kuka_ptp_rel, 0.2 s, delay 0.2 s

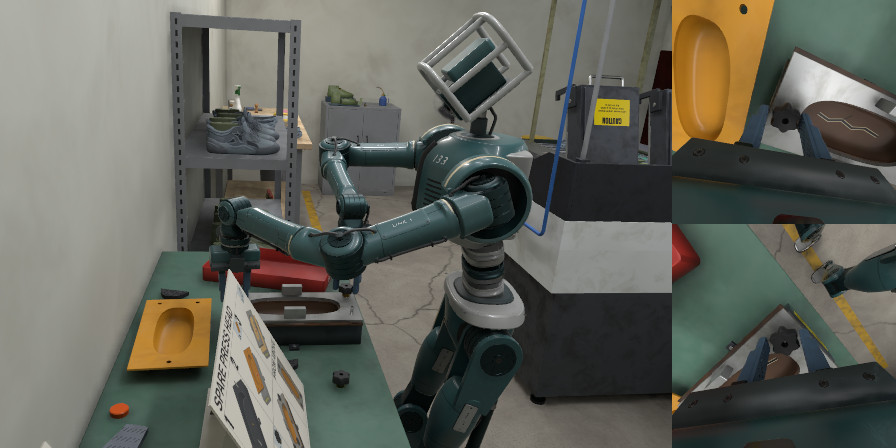R joints 88 9 -104 111 -98 78 -145, 316 30 102, 0 0 -100, -93 38 0, 42. L joints 69 15 -65 60 -118 95 146, 581 111 101, 1 0 -100, -96 -29 -1, 42. Torso joints 478. Base. Camera 380 1345 697, -2 -95 -31, -100 0 6

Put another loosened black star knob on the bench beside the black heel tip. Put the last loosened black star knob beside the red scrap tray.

R: PTP_REL {A1 -0.26, A2 0.07, A3 0.30, A4 0.08, A5 -0.18, A6 0.35, A7 6.39}
R: GRIP(46.8)
L: PTP_REL {A1 0.31, A2 0.26, A3 -0.64, A4 0.36, A5 0.71, A6 -0.29, A7 -5.90}
L: GRIP(46.8)
